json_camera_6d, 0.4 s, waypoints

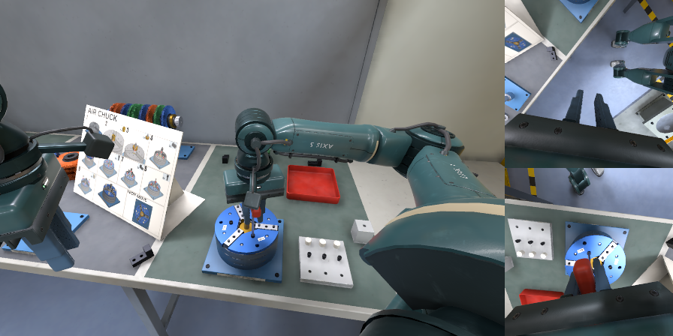R 2 106 502, 0 80 60, -98 12 -17, 17. L -248 109 304, 0 82 57, 37 53 -76, 22. Base. Head -37 34. Camera 521, 0 -82 -57
{"right": {"position": [0.002, 0.106, 0.502], "rotation": [0.204, 0.589, -0.782, -0.979, 0.119, -0.165], "gripper": 0.017}, "left": {"position": [-0.248, 0.109, 0.304], "rotation": [0.929, -0.208, 0.305, 0.369, 0.529, -0.765], "gripper": 0.022}, "base": [0.000, 0.000, 0.000], "head": [-0.648, 0.602]}

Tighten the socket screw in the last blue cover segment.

{"right": {"position": [-0.001, 0.107, 0.504], "rotation": [-0.632, 0.474, -0.613, -0.774, -0.365, 0.517], "gripper": 0.000}, "left": {"position": [-0.248, 0.109, 0.304], "rotation": [0.929, -0.208, 0.305, 0.369, 0.528, -0.765], "gripper": 0.022}, "base": [0.000, 0.000, 0.000], "head": [-0.647, 0.602]}
